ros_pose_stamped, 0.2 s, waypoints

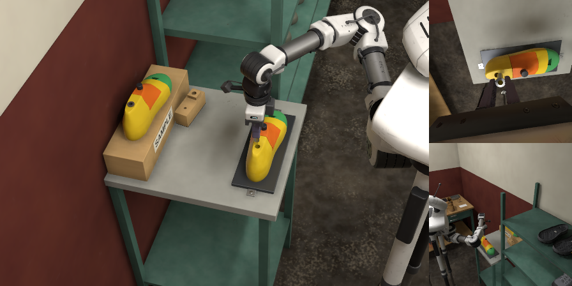R 587 66 176, 1 0 -100, 42 -91 0, 19. Base. Camera -35 1023 1402, 42 -52 -74, -81 -58 -5
pose: {position: {x: 0.5875, y: 0.0659, z: 0.1765}, orientation: {x: 0.977, y: 0.215, z: 0.003, w: 0.002}}
gripper: {position: 0.0194}
base: {forward: 0.0000, left: 0.0000, turn_left: 0.000}

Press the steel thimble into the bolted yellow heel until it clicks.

pose: {position: {x: 0.5768, y: 0.0704, z: 0.1715}, orientation: {x: 0.977, y: 0.214, z: 0.000, w: -0.001}}
gripper: {position: 0.0082}
base: {forward: 0.0000, left: -0.0002, turn_left: 0.000}
